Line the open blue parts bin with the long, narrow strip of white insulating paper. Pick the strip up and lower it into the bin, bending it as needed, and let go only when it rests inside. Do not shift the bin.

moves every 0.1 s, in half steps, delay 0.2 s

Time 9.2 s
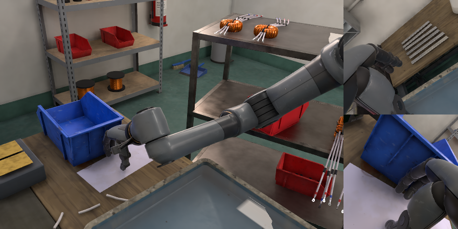C531 R466642420489599512437483576048t518512622i526577625m506577625r485577621e567609436 L544585287500600500573500568096t517513622i529394623m506393625r482393621e644536267

R503518498
Rt498492501
Rt498493501
R507512496502498499500t498493500
R512504492503494498500t498494500
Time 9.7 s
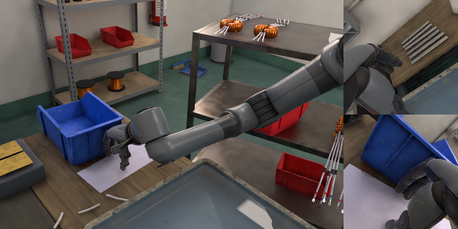C531 R466642420488599512437483576047t517513624i526577625m506576625r485577621e567609436 L544585287500600500573500568096t517513622i529394623m506393625r482393621e644536267

R522484486503488498500
R531460478502480499500t499497500e518498531 L500500500
R534450486501472502500t501505500
R532458501500468504500t501508500
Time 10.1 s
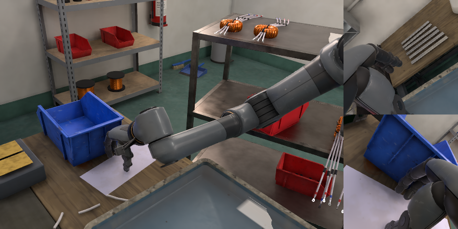C531 R468641418489599512434483573051t516509624i526577625m506576625r485577621e569610438 L544586287500600500573500568096t517513622i529394623m506393625r482393621e644536267

R526470512500466504500
R524480518500464504500
R521484522500464504500
R521488525500466504500
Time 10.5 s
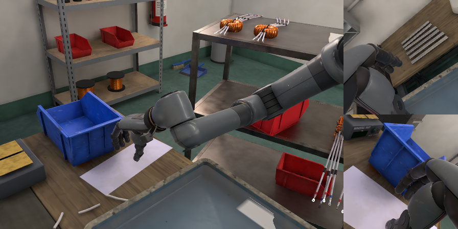C531 R475632417484598510419481556045t516515624i526577625m506576625r485577621e576609449 L544585287500600500574500568096t517513622i529394623m506393625r482393621e644536267

R515492516499476503500e541498526
R507496507e527526483
R500500500500498500500e517544453
R499502498e514548441 L499502498
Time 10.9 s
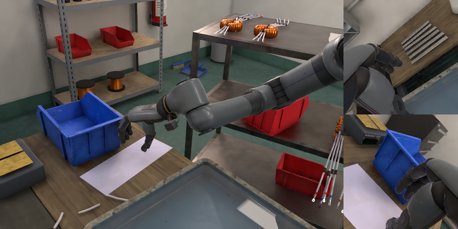C531 R479629421479598506409478535044t516516624i526577625m506576625r485577621e586607459 L544585287500600500574500568096t517513622i529394623m506393625r482393621e644536267

Re514544436
Rm500501500e513540435
R506500506501490502500t500495500i501506500m500506500r499506500e520524464
R512498516500476504500t500489500i501511500m500512500r499512500
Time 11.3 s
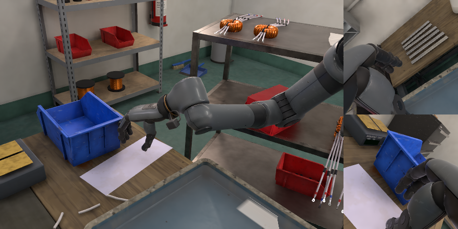C531 R479629421479598505408479534044t516516624i526577625m506576625r485577621e590616447 L544586287500600500573500568096t517513622i529394623m506393625r482393621e644536267

R520494523500468504500t500484500i502516500m500516500r499516500
R523496525500466504500t500486500i501513500m500514500r499513500
R521496525500466507500
R520494523500466507500
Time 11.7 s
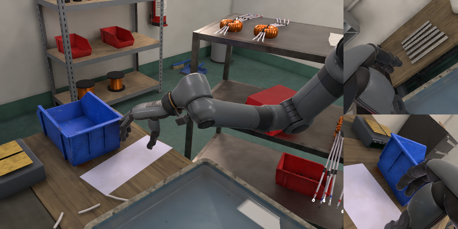C531 R481628424476597502405477519064t516507624i527587625m506587625r484587622e596618447 L544586287500600500573500568096t517513622i529394623m506393625r482393621e644536267

R521494525499464506500
R521496525499464506500
R519500526499466506500
R518500529498466508500
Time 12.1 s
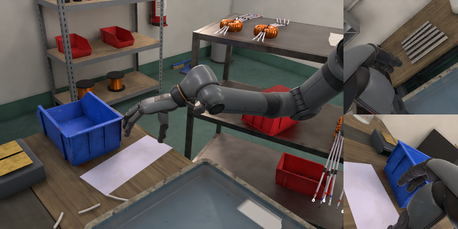C531 R486627429472596496404472494080t516498624i528594625m506595625r483595621e606613458 L544586287500600500574500568096t517513622i529394623m506393625r482393621e644536267

R517500530497466509500
R515502531497466509500
R514504529495466510500
R514508529493468512500
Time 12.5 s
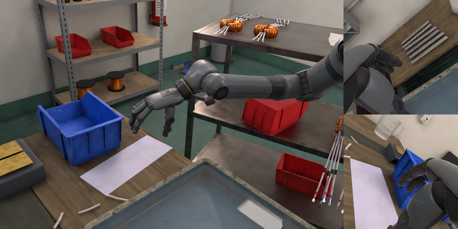C531 R490627435469594487411466469080t516498624i528594625m506595625r483595621e612602469 L544586287500600500574500568096t517513622i529394623m506393625r482393621e644536267

R513512532491470513500
R511516531490472514500
R508516528486472516500
R506518527485472517500
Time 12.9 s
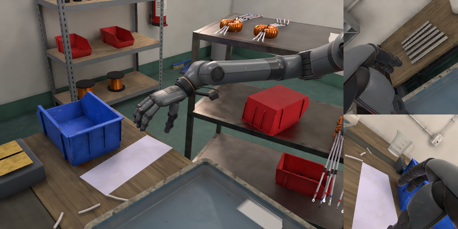C531 R493629441465590475425457451080t516498624i528594625m506595625r483595621e615589478 L544585287500600500574500568096t517513622i529394623m506393625r482393621e644536267

R505518526485474517500
R504518521487478513500
R504514517490484511500
R502510511493490507500
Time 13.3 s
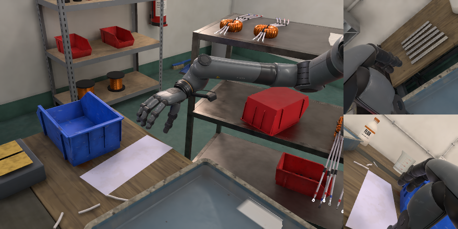C531 R494632447460582459442443442080t516498624i528594625m506595625r483595621e612599472 L544585287500600500574500568096t517513622i529394623m506393625r482393621e644536267

R500506504497494502500
hold
R502500499500500500500
hold
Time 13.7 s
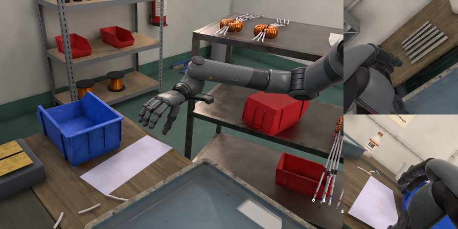C531 R494634449459577451451436441080t516498624i528594625m506595625r483595621e608603469 L544586287500600500574500568096t517513622i529394623m506393625r482393621e644536267

hold
R500506500
R497518499500498500500
R499536498500494500500
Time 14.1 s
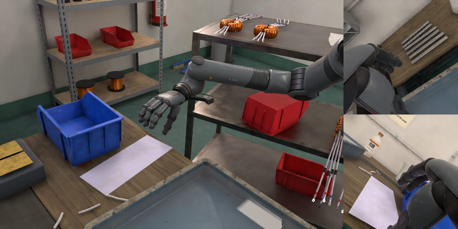C531 R494634449459577451451436441080t516498624i528594625m506595625r483595621e608603469 L544585287500600500573500568096t517513622i529394623m506393625r482393621e644536267

R501554497500492500500e479508490
R503560498500494500500
R505554497500494500500
R503544498
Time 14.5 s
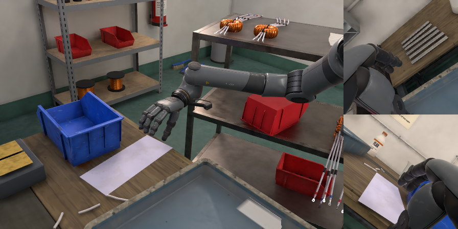C531 R494642449461577449453436439080t516498624i528594625m506595625r483595621e605604467 L544586287500600500574500568096t517513622i529394623m506393625r482393621e644536267

R502532499502498499500
R506520506
R514508515500502500500
R522504519500504500500
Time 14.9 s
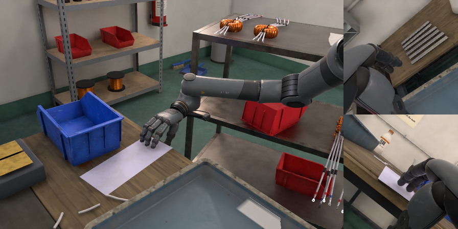C531 R495652448463577448455436438080t516498624i528594625m506595625r483595621e601607464 L544586287500600500574500568096t517513622i529394623m506393625r482393621e644536267

R526502522502504499500m500497500
R527502523502504499500
R526500522501504497500i500497501m500496500
R526500522501504497500i500496501
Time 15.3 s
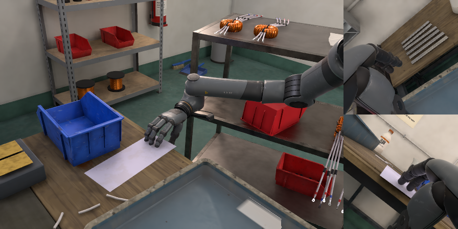C531 R499652452461577449454436439083t516498624i528597624m506597625r483595621e604607464 L544586287500600500573500568096t517513622i529394623m506393625r482393621e644536267

R527500523500504500500t501498500m500498500
R520498516t501504500i499494500m500494500r500495500
R505490504t500510500i499490500m500490500r501490500
R495486496i499490500m500488500r501489500e503490508
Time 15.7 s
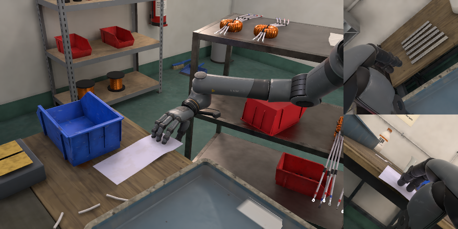C531 R505652456460577450452436440080t516498624i528594625m506595625r483595621e610607465 L544586287500600500574500568096t517513622i529394623m506393625r482393621e644536267

R493486493t500508499i499490499m500488500r501489499
R495488492t500508499i499490499m500488500r501489499
R494490490t500509500i499489500m500488500r501488500
R494490490t500511500i499488500m500488500r501488500
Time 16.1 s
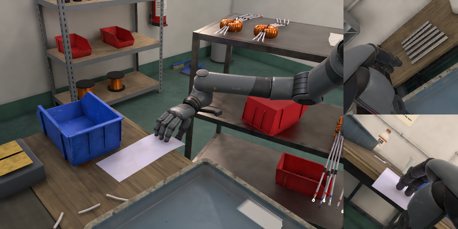C531 R504650456460577450452436440059t517508624i527583625m506583625r484583621e611605466 L544585287500600500574500568096t517513622i529394623m506393625r482393621e644536267

R491488489t500510500i499489500m500488500r501488500
R491488489t500510500i499489500m500495500r501493500
R494488490t500507500i500495500m500494500r500495500
R496490493t500504500i500495500m500495500r500495500
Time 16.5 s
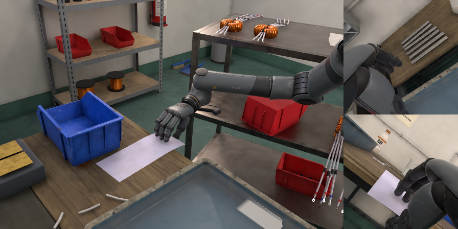C531 R503648454460577450452436440033t517519624i526569625m506568625r485569621e611605466 L544586287500600500573500568096t517513622i529394623m506393625r482393621e644536267

R497490495t500505500i499495500r500495500
Rt500505500m500494500r500495500
Rt500505500i499495500m500494500r500495500
Rt500506500i499494500m500494500r500495500
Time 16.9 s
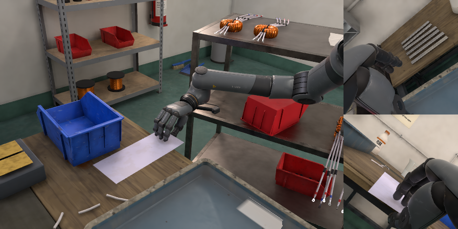C531 R502645452460577450452436440020t517526624i525562625m506561625r486562621e611605467 L544586287500600500573500568096t517513622i529394623m506393625r482393621e644536267

Rt500506500i499494500m500494500r500495500
Rt500506500i499494500m500494500r500495500
Rt500506499i499494499m500494499r500495500
Rt500506500i499494499m500494500r500495500
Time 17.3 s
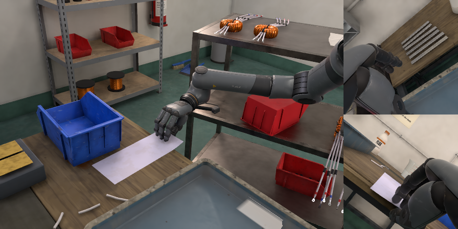C531 R502645452460577450452436440006t517532624i524555625m506555625r487556621e611605467 L544586287500600500574500568096t517513622i529394623m506393625r482393621e644536267

Rt500506500r500495500
Rr500496500
Rt500506500m500497499
Rt501507498i500495499m500496498
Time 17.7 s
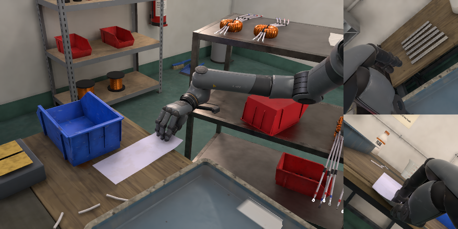C531 R502645452460577450452436440000t517537624i524551625m506550626r487550621e611605467 L544585287500600500574500568096t517513622i529394623m506393625r482393621e644536267

Rt501512496i499493497m500495497
Rt502515495i499490497m500494497
hold
Rm500495497
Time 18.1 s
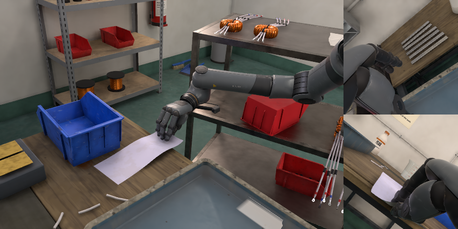C531 R502645452460577450452436440000t516538625i524550625m506549626r487548621e611605467 L544586287500600500574500568096t517513622i529394623m506393625r482393621e644536267

hold
hold
hold
R502492496498498501500
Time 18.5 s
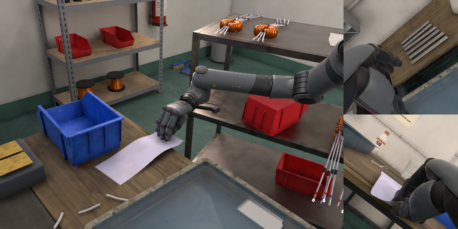C531 R502645452460577450452436440000t516540624i524550625m506550626r487548621e611605467 L544586287500600500574500568096t517513622i529394623m506393625r482393621e644536267

R507478493497494502500
R511452484492490505500
R513432475487488506500
R507418467489492505500e512488511
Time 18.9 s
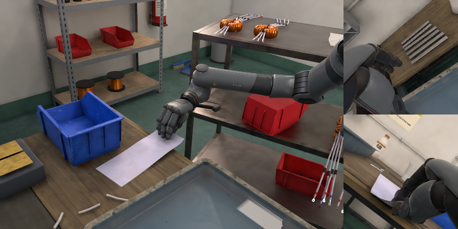C531 R503641451461575447454434440000t516540624i524550625m506550626r487548621e612605467 L544586287500600500574500568096t517513622i529394623m506393625r482393621e644536267

R498410461493496504500e514484515
R491406460495502503500e513484513
R485406462495506503500e511484514
R482404464497508502500e505480518
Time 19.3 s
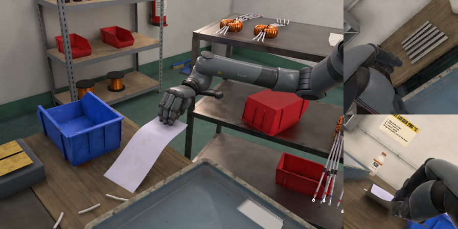C531 R503623443461570441460429443000t516540624i524550625m506550626r487548621e614602469 L544586287500600500573500568096t517513622i529394623m506393625r482393621e644536267

R476402466497510502500e499476520
R468408468498518504500e499470520
R462420470498526504500e501464523
R462444477499532503500
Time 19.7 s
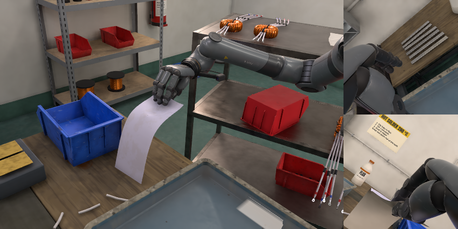C531 R498602436455568442457427447000t516540624i524550625m506550626r487548621e615598473 L544585287500600500573500568096t517513622i529394623m506393625r482393621e644536267

R463468486499536503500
R471484492499530503500e506456525
R480496499498522501500e502464518
R482500502500520500500e500466514
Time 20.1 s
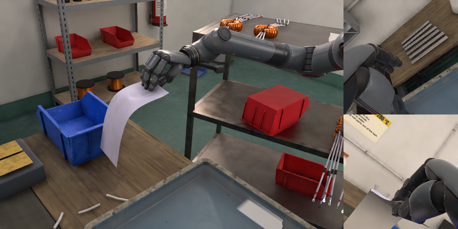C531 R490591432442567454447426459000t516540624i524550625m506549625r487548621e616588479 L544586287500600500573500568096t517513622i529394623m506393625r482393621e644536267

R481500500501520502500e495480508
R481500496499520503500e493548478
R477500493499522503500
R472504497501526502500
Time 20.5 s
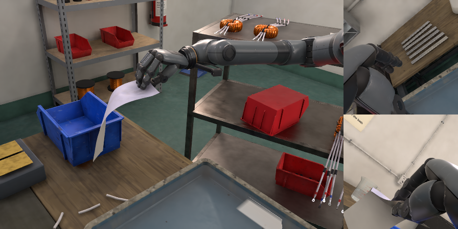C531 R485590432436567463441426467000t516540624i524550625m506549625r487548621e615581482 L544585287500600500573500568096t517513622i529394623m506393625r482393621e644536267

R467506497501532502500
R466506498501536502500
R464506499501538502500
R463506498500540500500
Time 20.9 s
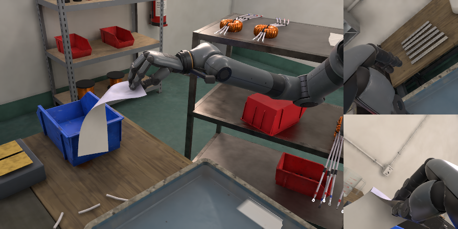C531 R479591431429566477437425480000t516540624i524550625m506549625r487548621e611607465 L544585287500600500573500568096t517513622i529394623m506393625r482393621e644536267

R462504496500540500500
R462506496501540502500e452534377
R462506496503538501500e455516400
R460504497503538501500e454504420
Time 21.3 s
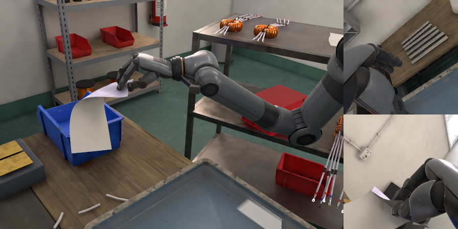C531 R470592431425566497434425500000t516540624i524550625m506549625r487548621e600623437 L544586287500600500573500568096t517513622i529394623m506393625r482393621e644536267

R460504500501540502500e453498430
R458506498501540502500e452492443
R457506496502538499500e451486460
R458502498503538501500e447480465
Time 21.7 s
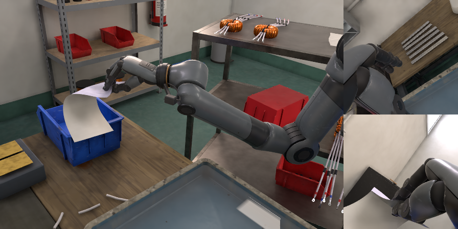C531 R462593431427565519437424519000t516540624i524550625m506549625r487548621e590625419 L544586287500600500573500568096t517513622i529394623m506393625r482393621e644536267

R460500500501538502500e446478461
R461504502501538502500
R462506500501536502500
R464504499501532502500
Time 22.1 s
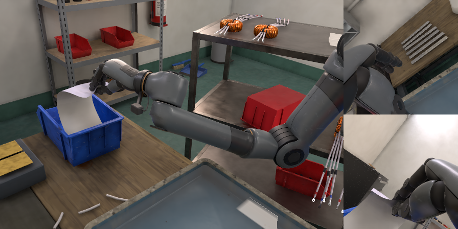C531 R453593431435565539445424535000t516540624i524551625m506549625r487548621e579621410 L544586287500600500574500568096t517513622i529394623m506393625r482393621e644536267

R474500500500524500500
R486500500500514500500
R494500499500506500500
R498500501500502500500
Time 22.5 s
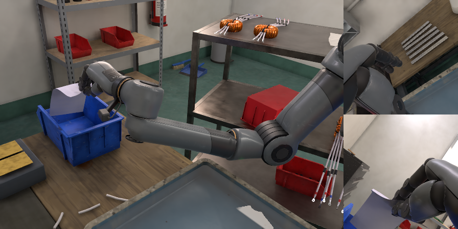C531 R446594432445565552454424546000t516540624i524551625m506548625r487548621e568615404 L544586287500600500573500568096t517513622i529394623m506393625r482393621e644536267

hold
hold
hold
hold
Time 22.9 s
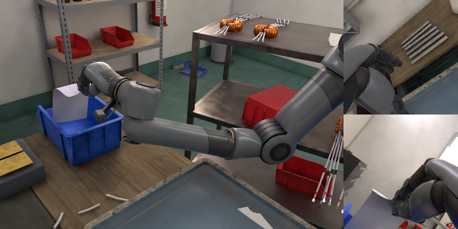C531 R446594432446565553455424547000t516540624i524551625m506548625r487548621e566613404 L544586287500600500573500568096t517513622i529394623m506393625r482393621e644536267

hold
hold
hold
hold
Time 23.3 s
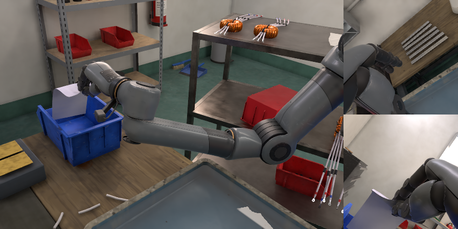C531 R446594432446565553455424547000t516540624i524551625m506548625r487548621e566613404 L544586287500600500574500568096t517513622i529394623m506393625r482393621e644536267

hold
hold
hold
hold
